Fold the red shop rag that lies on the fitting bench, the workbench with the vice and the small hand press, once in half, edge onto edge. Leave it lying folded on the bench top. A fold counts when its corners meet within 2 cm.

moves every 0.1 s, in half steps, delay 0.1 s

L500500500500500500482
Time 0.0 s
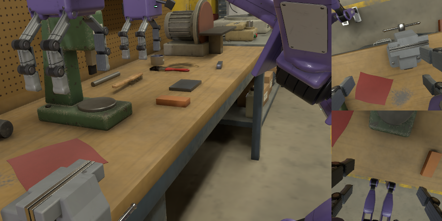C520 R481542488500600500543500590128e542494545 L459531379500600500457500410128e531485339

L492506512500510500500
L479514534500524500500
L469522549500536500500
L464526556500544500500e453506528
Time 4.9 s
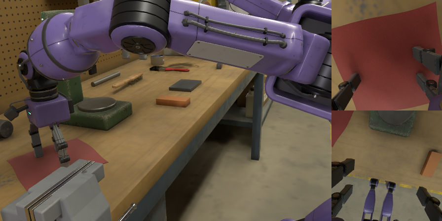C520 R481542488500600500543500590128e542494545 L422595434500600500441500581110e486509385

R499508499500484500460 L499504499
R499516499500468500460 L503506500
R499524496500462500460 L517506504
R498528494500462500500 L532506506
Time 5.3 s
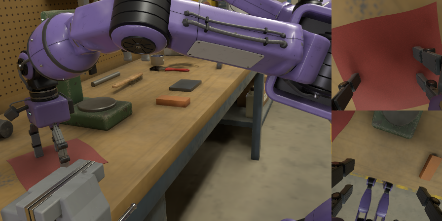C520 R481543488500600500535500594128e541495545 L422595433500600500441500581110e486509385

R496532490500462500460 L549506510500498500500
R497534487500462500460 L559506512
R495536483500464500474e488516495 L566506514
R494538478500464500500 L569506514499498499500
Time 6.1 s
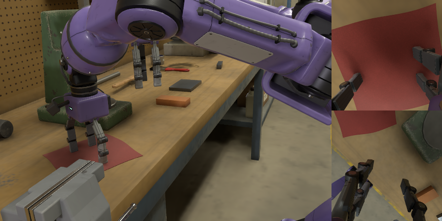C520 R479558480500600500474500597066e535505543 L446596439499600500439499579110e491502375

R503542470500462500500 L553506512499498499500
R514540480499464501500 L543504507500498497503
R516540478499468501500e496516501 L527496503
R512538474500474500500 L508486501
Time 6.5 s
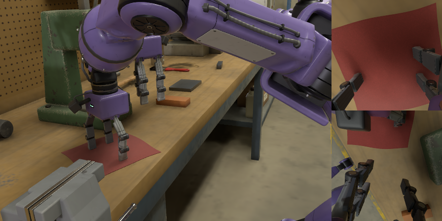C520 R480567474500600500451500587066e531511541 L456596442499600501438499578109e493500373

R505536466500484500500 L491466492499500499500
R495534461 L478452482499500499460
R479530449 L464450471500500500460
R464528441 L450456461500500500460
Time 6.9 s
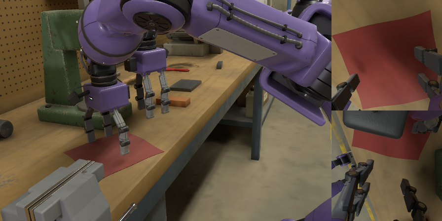C520 R481576467500600500437500578066e528514537 L456589440500600500438500578114e495498370

R460526442 L447470458
R465520451 L454486463500500500460
R482510473 L473496478499500501466
R495502491
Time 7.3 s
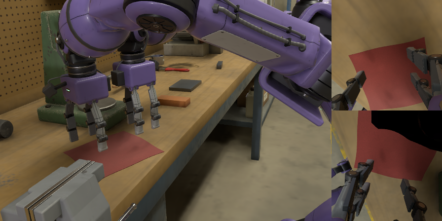C520 R473581455500600500437500578066e521518525 L446582432500600501438499578081e496499367

hold
R501500501
hold
hold
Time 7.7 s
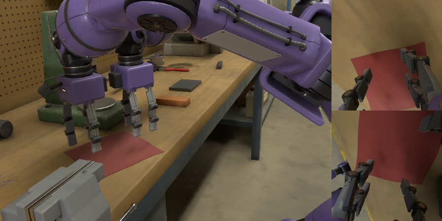C520 R473582454500600500437500578066e520518523 L445582431500600500438500578066e496499367

hold
R487522503500498500500 L497522508500498500500
R474544504 L495542515500496500500
R477550501500498500500e491522487 L495548512
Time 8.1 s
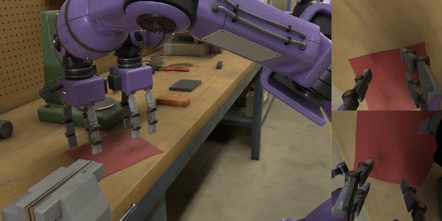C520 R471585454500600500437500577066e520519523 L444585432499600500437500578066e495499368

R489540499500498500500 L500540506
R499526499 L503528500
R501516499 L503518500
R500508500
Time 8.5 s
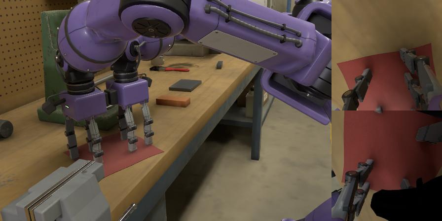C520 R469592454500600500436500577066e519524522 L444593433500600500436500577066e493501371

L500506500
R500506500500500500490 L500506500500500500490
R500506500500500500490 L500506500500500500490
R499506501500500500490 L500506500501500499490
R499506501500500500490
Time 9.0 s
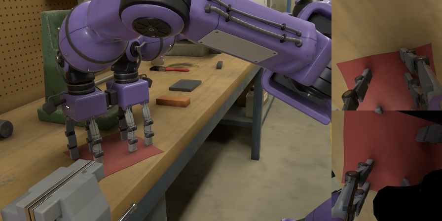C520 R469593454500600500436500577065e519524522 L444593433499600500436500577066e493501372

R501508501500500500490
R501508501500500500490 L500508500500500500490
R500508500500500500490 L500508500500500500490
R499508501500500500490 L499508499500500500490
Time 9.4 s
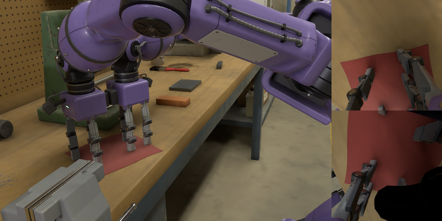C520 R469592454500600500436500577053e519524522 L444592433500600500436500577055e493501372

R499508501500500500490 L499510499501500499490
R499508501500500500490 L499510499501500499490
R499508501500500500490
L499510499500500500497
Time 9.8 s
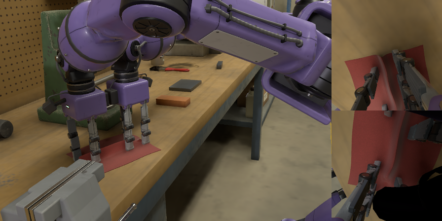C520 R469592454500600500436500577037e519524522 L444592433500600500436500577031e493501371

hold
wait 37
R499508501500500500490 L499510499500500500490
R499508501500500500490 L499510499500500500490
R499508501500500500490 L499510499500500500490
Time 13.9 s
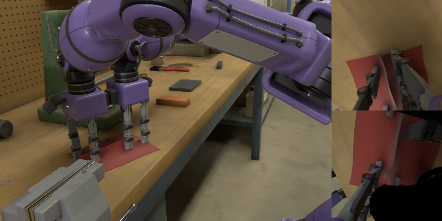C520 R469592454500600500436500577030e519524522 L444592433499600500437500577029e493501371

hold
R499508501500500500490 L499508499501500499490
R500508500500500500490 L499508499501500499491
R500508500500500500490 L499508499500500500491
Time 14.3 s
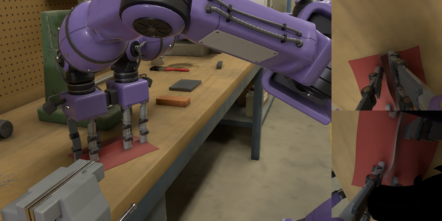C520 R469592454500600500436500577020e519524522 L444593433499600500437499577017e493501371

R500508500500500500490 L499506499499500499494
R499506501500500500492 L499506499499498499495
R499506501500500500495
R500506500500500500495
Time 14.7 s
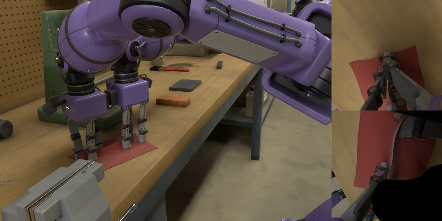C520 R469593454500600500436500577010e519524522 L444593433500600500436500577001e493501372

R500506500500500500495
hold
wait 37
R500502503
R500496503 L499498501
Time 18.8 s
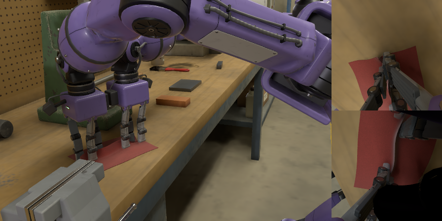C520 R469593454500600500436500577001e519524522 L444593433500600500436500577001e493501372

R500488503501502499500 L497488503
R497472505501514499500 L496470504
R494454508500528500500 L493454507e504496496
R489442515500534500500 L489444512e502492506
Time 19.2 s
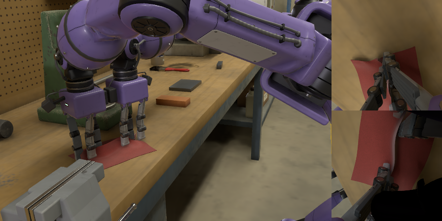C520 R468590454500600500440500580001e519523522 L444590434500600500436500577001e493500372

R484440522500534500500 L483440520
R475444530500534500500 L475442530
R472452538501534499500 L469452535
R466464543501532499500 L466464540
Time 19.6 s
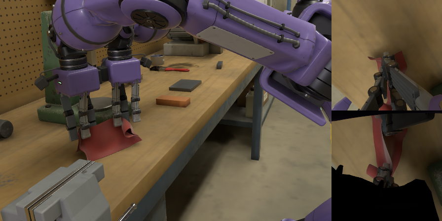C520 R465577459500600500462500592002e520516523 L440577438500600500436500577000e493498375

R463478543500526500500 L465478545
R468490536500514500500 L471492539e480524541
R480500526 L480500526e478548511
R499506501501500501500 L497506500501500501500e487538482
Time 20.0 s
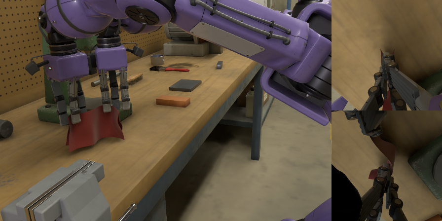C520 R458572468501600500480500598001e521514523 L433572447500600500436501577000e490499386

R516508478 L514508477
R529510464 L529510464
R537514457e500496497 L537512457
R537516454e498494491 L535516455
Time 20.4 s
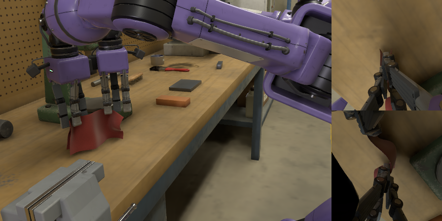C520 R460573465500600500480500598001e521515523 L435574444499600500436500577000e490503380

R522510470 L523510472
R508504491
hold
L500502503
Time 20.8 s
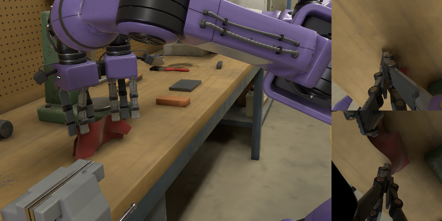C520 R465575458500600501480499598001e521514522 L441575438499600500436499577000e492504371

hold
hold
hold
hold
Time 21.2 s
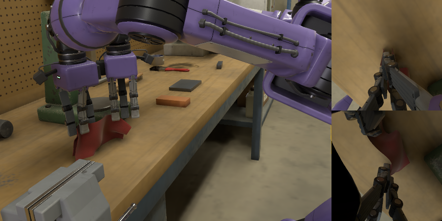C520 R465575458500600500480500598001e521514522 L441576438500600500436500577000e492504372

R508504491 L508502491
R517510480 L517508480
R526518469 L525516470
R531524465 L529524464
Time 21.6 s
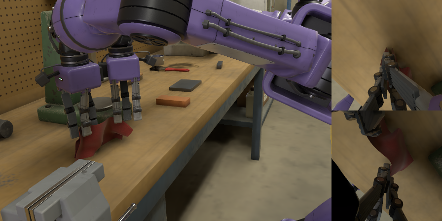C520 R468577456500600500480500598001e520514522 L443577435500600500436500577000e493504369

R528530465 L529530464
R525534468 L526534469
R522536473 L522536473
R520534477 L520534477
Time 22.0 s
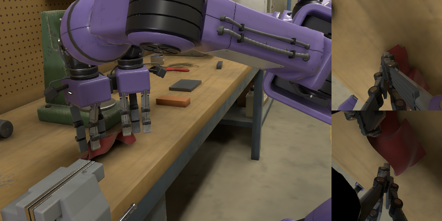C520 R473583449500600500480500598001e519516519 L448583429499600500436499577000e496505360

R517530480 L515530481
R512524484 L512524484
R509516489 L511516488
R507510493500500500529 L506510492499500499530
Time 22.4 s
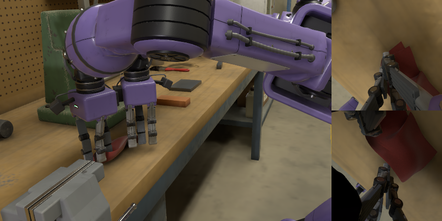C520 R477590444500600500480500598001e518520518 L452590424500600500436500577000e498507356

R504504496
L501504499
L500502500
hold
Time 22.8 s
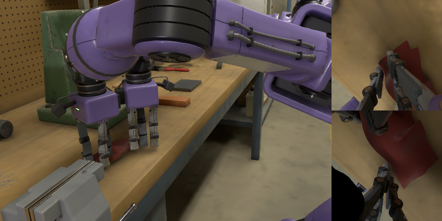C520 R478591443500600500480500598001e518520517 L453591423500600500436500577024e498508355

R500500500
hold
hold
hold
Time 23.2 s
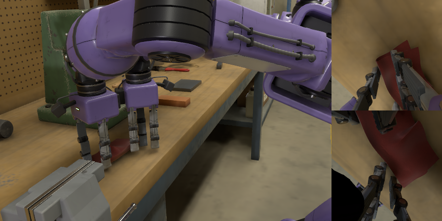C520 R478591443500600500480500598014e518520517 L453591423500600500436500577030e498508355

hold
R501500499 L501500499
R506496492 L508496491
R512494484 L514492482
R518494478 L519492476
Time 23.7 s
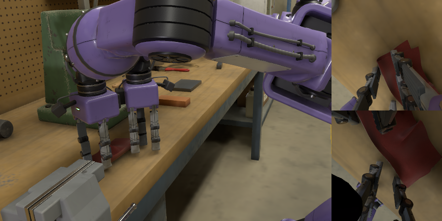C520 R478590443500600500480500598030e518520517 L454590422500600500436501577030e499508354

R523498477 L519496473
R521498479 L519498473
R520496480 L516496475
R519488486e500486494 L514490480
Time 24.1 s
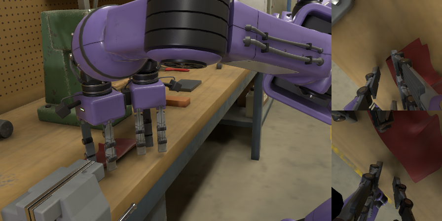C520 R483590438500600500480500598030e517519515 L458589417500600500436500577030e503509348

R516482491e503482497 L511488485e513506481
R509486495 L506492492
hold
L499498501
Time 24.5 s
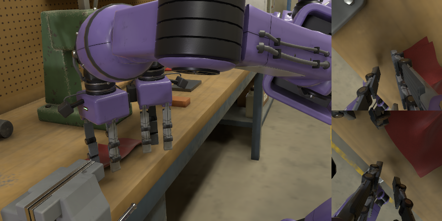C520 R486587436500600500480499598029e517517514 L460587413500600500436500577030e505510344

hold
R501496501499500499540 L500496500
R505474509 L500474500
R509450519 L498450504500500500520
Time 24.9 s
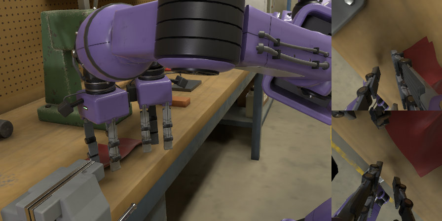C520 R486586436500600500480500598029e517517514 L460587413500600500436500577030e505510344

R509438532 L488438513501492501500
R505438541 L476436521500482500540
R494440548 L464444529499476499500
R488448553 L461452534500474500500
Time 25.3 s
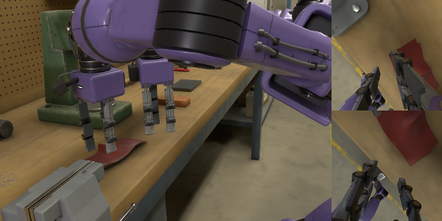C520 R488574442500600500480500598061e521511520 L458574416500600500431500572036e505507346

R485458553 L464462532500474500500
R486470544e517482525 L473472527500476500500
R487480533 L482482519500482500500
R487488522 L488490511499490501500
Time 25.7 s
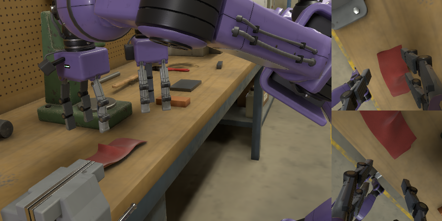C520 R485565453500600499480501598069e525506527 L450565422501600500418500557070e500503355

R494496511 L494496505
hold
R500500500 L500500500501500501500
hold
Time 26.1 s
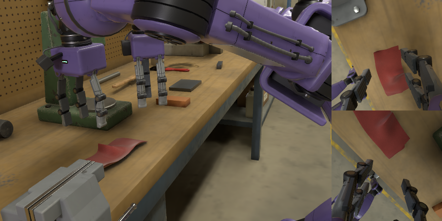C520 R483563456500600500480501598070e526506529 L448564424500600499416501554070e499502357

R501500501501500501474 L501500499500498500460
R509498510 L500502500500494500460e497510497
R517492522500500500500 L500504500500488500460e497510497
R525490531 L501506499500482500460
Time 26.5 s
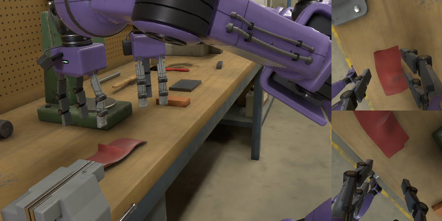C520 R484563456500600500480500598070e527505530 L448564424500600500415500553070e499503357

R532488539 L503506500500478500460
R536486543 L503508500500476500472
R535484546 L503510500500476500500
R535486546 L501512499500472500500
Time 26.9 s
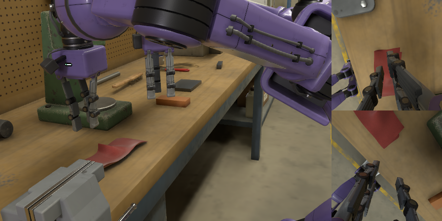C520 R489561464500600500480500598043e532504539 L449565424500600500408500540014e499503356

R537486545e536492540 L500512500501470499500
R536486543e539486538 L501514501501470499500
R532488539 L503516500500468500500
R526490533 L503516497500468500500
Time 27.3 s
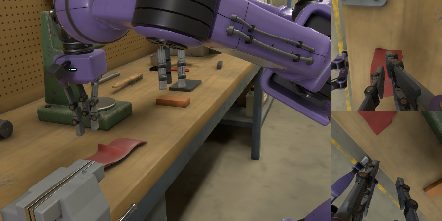C520 R498557475499600500480500598043e540502548 L449568424500600500401500516010e499503356

R521492527 L501518499500466500500
R510494515 L500520500500466500500
L501520499500466500500
R500500500 L501522499500466500500
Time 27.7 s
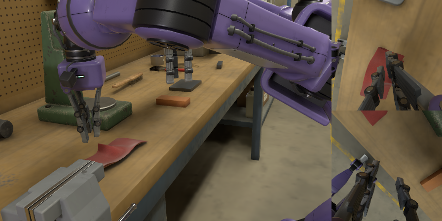C520 R503555481500600500480500598043e545502553 L449572424500600500400500490010e499504356

L501522499500466500500
L503522500500468500500
L500522500500468500500
L500522500500468500500
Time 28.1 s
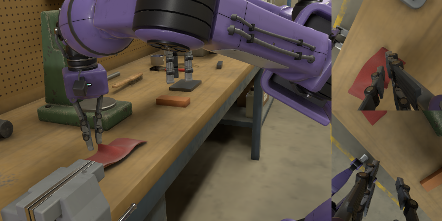C520 R503555481500600500480500598044e545502553 L450577424500600500406500465010e499504356

L500522500500470500500
L500520500500472500500
L501520501500474500500
L501520501500476500500
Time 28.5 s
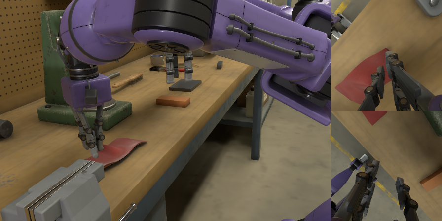C520 R503555481500600500480500598044e545502553 L450582424500600500415500447010e498505356

L501518499500478500500
L501516499500482500500
L500516500500486500500
L500524500500492500500
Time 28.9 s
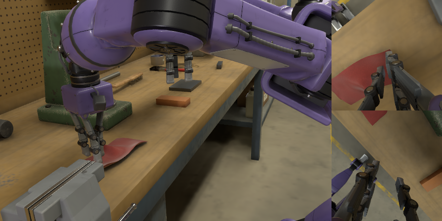C520 R503555481500600500480500598044e545502553 L450586424500600500427500431010e498505357

L500532500e494512502
L500530500
L500520500500502500500
L505508503500514500500
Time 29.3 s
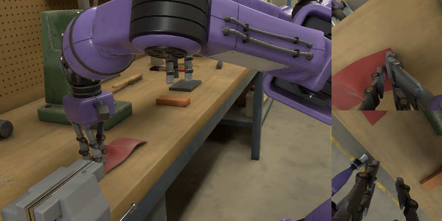C520 R503555481500600500480500598043e545502553 L450592424500600500430500429010e497507358

L510508505500526500500
L512506505500532500500
L518506503501534499500
L524506500500536497500
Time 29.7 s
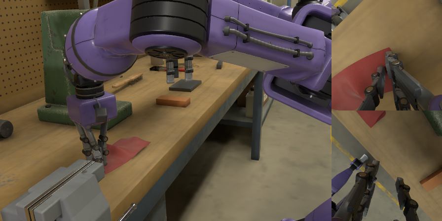C520 R503555481500600500480500598044e545502553 L452592425499600500420499441010e497507358

L528506499499536499500
L530506498499534499500
L533506495499534499500
L537506494500534497500
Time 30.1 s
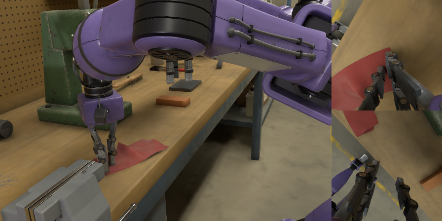C520 R503555481500600500480500598044e545502553 L457592425499600500407499463010e498507355

L542506493500534497500
L543506491500534500500
L546506489500534500500
L548506487500534497500
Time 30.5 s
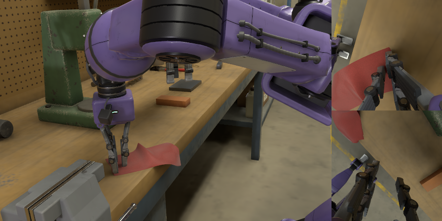C520 R503555481500600500480500598044e545502553 L465593424499600500401499488010e501507351

L551506485499532496500
L555506484499520499500
L553506485499510499500
L533506489499514499500
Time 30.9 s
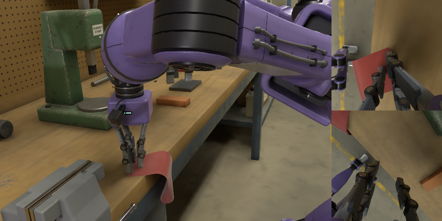C520 R503555481500600500480500598044e545502553 L475593421499600500400499509010e505509345

L513506497500526497500
L504506499500532497500
L501506499499532499500
L501506499499532499500
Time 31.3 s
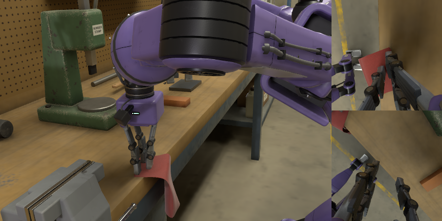C520 R503555481500600500480500598043e545502553 L480593420499600501403499522010e507510342

L501506499499532499500
L500506497499534499500
L499506499499534499500
L500506500500532500500
